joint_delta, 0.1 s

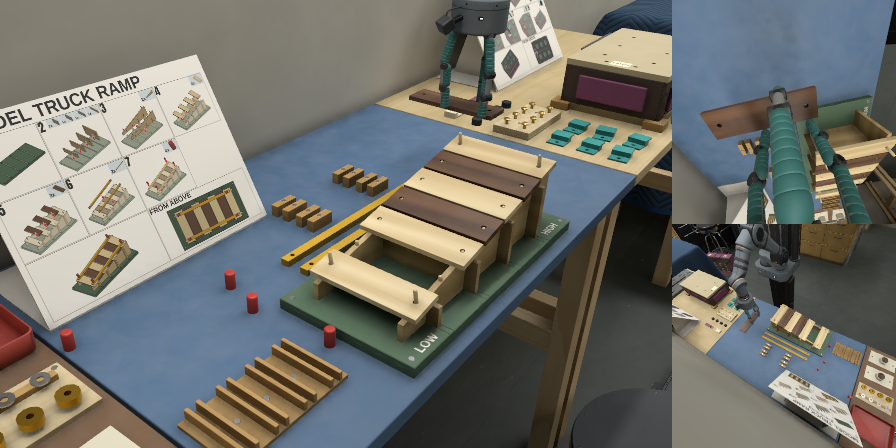R joints -67 69 38 99 -13 50 44, 512 138 133, 1 0 -100, -85 -52 -1, 75. Torso joints 828. Base. Camera -75 1241 572, 55 -67 -50, -77 -64 0

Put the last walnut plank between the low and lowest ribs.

R520477454481475584479491 B500500500
